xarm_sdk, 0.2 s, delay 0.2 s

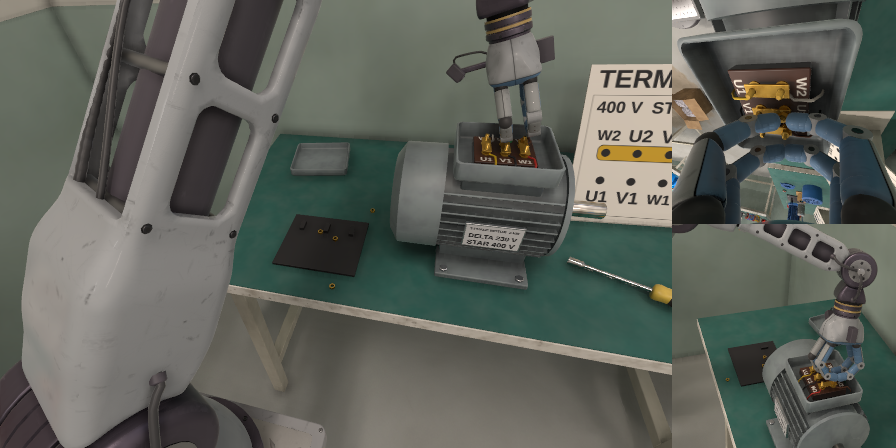R 833 -348 232, -21 -31 -93, 98 -7 -20, 5, tips 19 -11 131, 18 10 131, -18 7 130, -18 -6 130. Base. Camera 275 -215 535, 70 23 -68, 25 -96 -7
arm.set_servo_cartesian([833.3, -347.6, 232.0, -168.0, 18.3, 89.9])
arm.set_gripper_position(31)
arm.move_thumb(18.8, -10.6, 130.9)
arm.move_index(18.4, 10.0, 131.2)
arm.move_middle(-18.4, 6.5, 129.6)
arm.move_ring(-18.4, -5.8, 129.6)
base.move(0.0, 0.0, 0.0)

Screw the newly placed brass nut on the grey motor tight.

arm.set_servo_cartesian([826.5, -346.0, 230.5, -168.0, 18.3, 72.7])
arm.set_gripper_position(0)
arm.move_thumb(18.8, -6.8, 128.7)
arm.move_index(18.4, 3.1, 127.8)
arm.move_middle(-18.4, 3.0, 127.9)
arm.move_ring(-18.4, -2.0, 127.6)
